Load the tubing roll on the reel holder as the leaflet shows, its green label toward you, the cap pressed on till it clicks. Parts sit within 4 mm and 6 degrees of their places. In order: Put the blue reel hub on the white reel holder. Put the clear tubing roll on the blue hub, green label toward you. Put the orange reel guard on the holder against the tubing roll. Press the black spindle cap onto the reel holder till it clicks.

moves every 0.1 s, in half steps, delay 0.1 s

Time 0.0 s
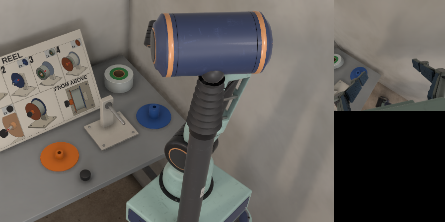C545 R541771575548571551588458476138e549676476

hold
B495502500
B484507500
B470514500
B458519500
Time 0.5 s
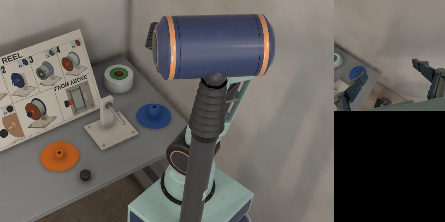C545 R543771571548571551588458476138e550676473

B452522500
B454521500
B463517500
B476511500
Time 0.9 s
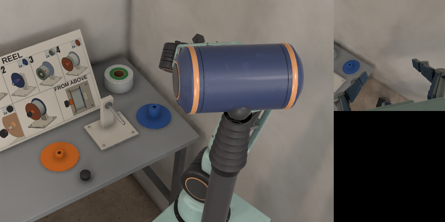C545 R552771551548571551588458476138e559676454

B491504500
hold
hold
hold
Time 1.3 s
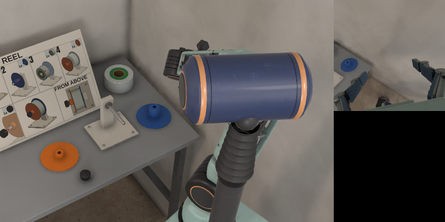C545 R554771547548571551588458476138e562676447

hold
hold
hold
hold
R501506496499506504500
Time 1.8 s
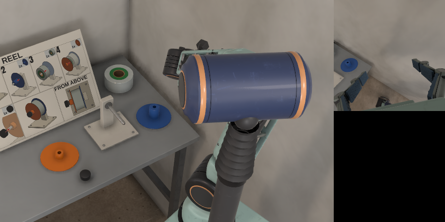C545 R554771547548571551588458476138e562676448

R501516490499514508500
R502526484496524512500
R503534478496532516500
R502542472497542518500
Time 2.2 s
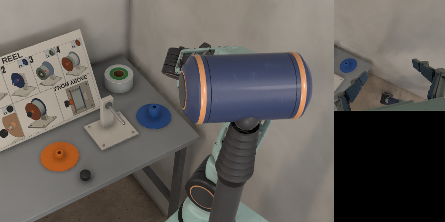C545 R554775544549575544586464465138e559676450

R501548466497554520500
R496552461497562522500
R490554456500572524500
R484554455503580523500
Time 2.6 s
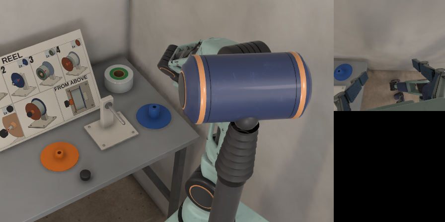C545 R554786537551584521569476431138e549675457

R478554456503586519500
R469556461506594515500e423512553
R462556468510600514500e419518553
R457554479513604510500e419524553
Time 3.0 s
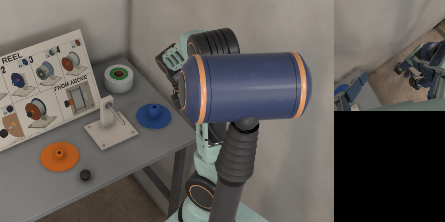C545 R548798528544590493511486402138e534676467

R453552491515606506500e423532553
R451554503518606503500e425538553
R451554517520606501500e427542552
R453554531520604499500e432548550
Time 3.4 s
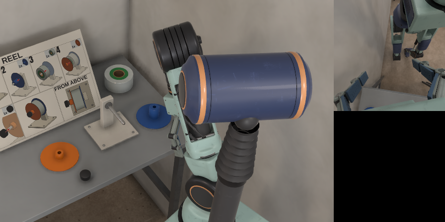C545 R538810527527593475436498423138e516683479

R457552544521600497500e436552547
R464550553523594497500e441552544
R471548560523590497500e448552539
R478544565523582497500e454554536
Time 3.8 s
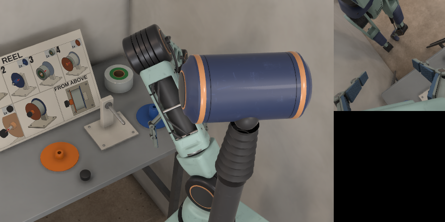C545 R529822538511597476401508488138e501695490

R482540568523576497500e459552530
R486536565522568499500e466548525
R493530560520556501500e472542522
R496524554518548501500e477538519
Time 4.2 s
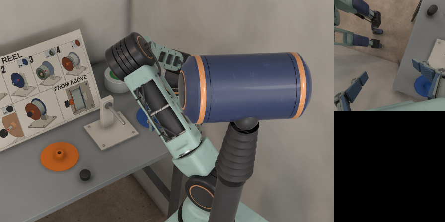C545 R526830552502599488410507543138e491707498

R497518544514538500500e482532513
R499514534512530502500e486524510
R500508526508520501500e491516507
R500506514504510501500e495508503
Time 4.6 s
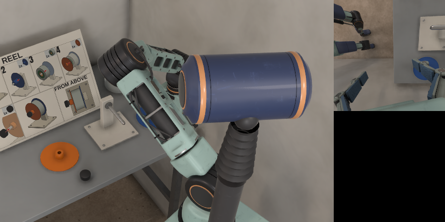C545 R525834561500600497426502567138e486715501

R499502504502504500500e498502500
R500500500
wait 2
R498502500
R494506501501506504500
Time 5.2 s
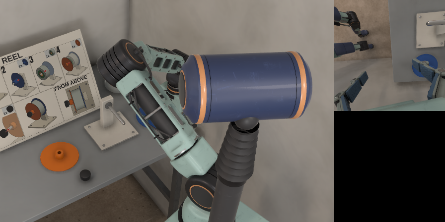C545 R525834563499600498428501569138e486716502

R483514504502518512500
R474524508501530520500
R465530515502542527500
R458532524503552533500e527510536
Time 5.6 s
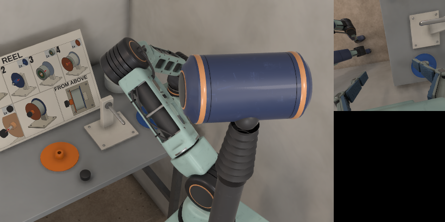C545 R522837564491600500437495578138e488716505

R454528534504562539500e533510539
R457524544504570543500
R465516557501574547500
R476508565501578549500
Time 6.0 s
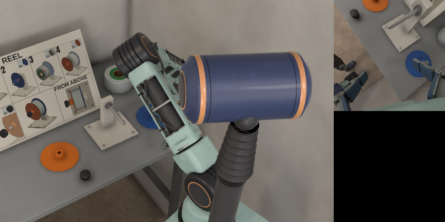C545 R513844571466593512481481596138e495718513

R490500569501576547500
R503494571501574545500
R516490567502568541500e552504532
R526490558503560537500e548502528
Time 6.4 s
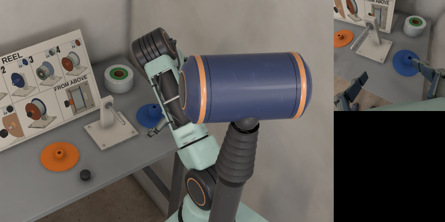C545 R510845586450578537543485589138e506720522

R529488549501550531500e541504520
R525492536501538522500e528504514
R517494523502524514500e519502509
R509498509501510506500
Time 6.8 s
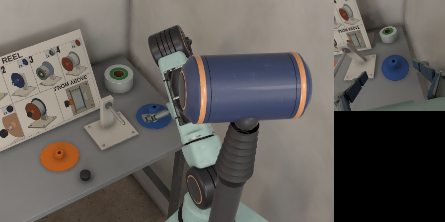C545 R516842596451566557575499566138e515721527

hold
hold
R500500500500500498491
R499504504
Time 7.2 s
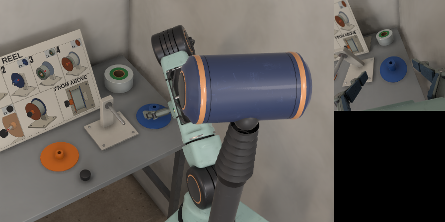C545 R517842597452564559578500563138e517721528

R497510508502500500460
R491526519502502500460
R488540528500502500460
R483546530500500500460
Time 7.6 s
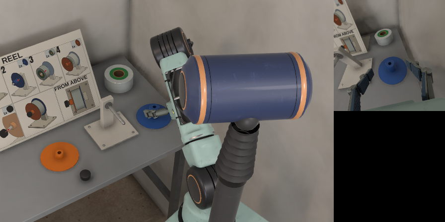C545 R516846600452564560578500562101e516724529

R486544526500500500469
R489536519
R492528513500500500460
R495518507500500500460
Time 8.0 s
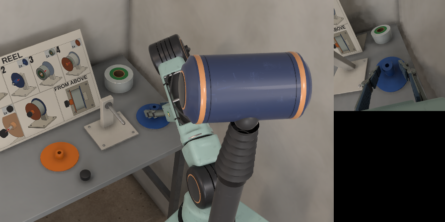C545 R513855606452564560578500563061e515733533

R497510504502500498460
R500504500500500498460
R500502500500500500490
R500502500500502500490
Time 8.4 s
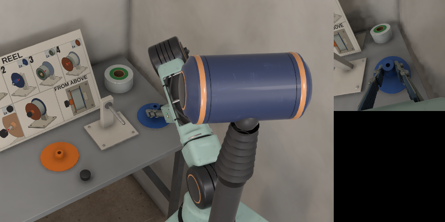C545 R513857606452564560578499563036e515735534

R500502498500500500490
hold
R500502500
R500498500
R500488500500500498500
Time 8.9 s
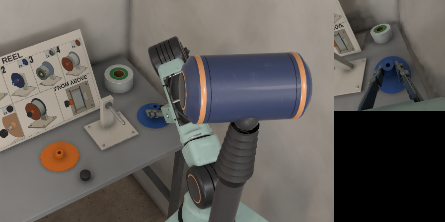C545 R513857606452564560578499563036e515736534

R500466500505496497500
R500448500507490495500e492466483
R500442500511486494500
R498444502513486492500
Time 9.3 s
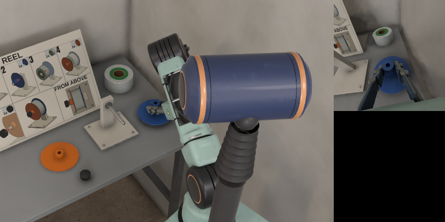C545 R513850606452563560576496565036e514731532

R498462500509490493500
R500480500505494497500
R500492502
hold
